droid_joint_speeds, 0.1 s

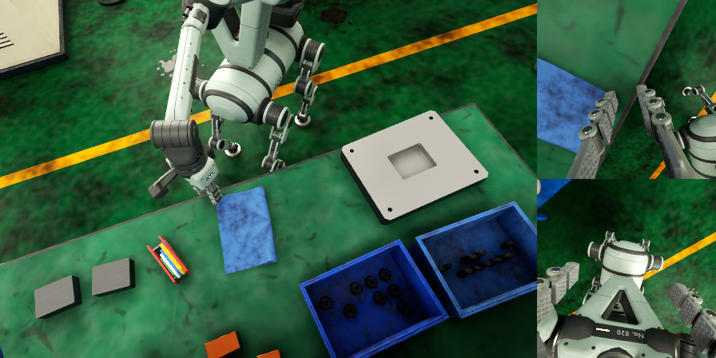R joints 146 17 -92 96 -36 98 -99, 332 28 1087, 0 0 -100, 0 -100 0, 116. L joints 115 -10 125 44 54 90 -34, 710 292 883, 0 -4 -100, -14 -99 4, 30. Torso joints 228. Camera 897 611 1544, -37 -28 -89, -44 89 -9

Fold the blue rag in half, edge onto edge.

[0.01, 0.00, 0.01, 0.01, 0.01, 0.00, 0.01, 0.00, 0.04, 0.07, -0.04, -0.11, -0.02, 0.11, 0.01, 0.74, 0.000]
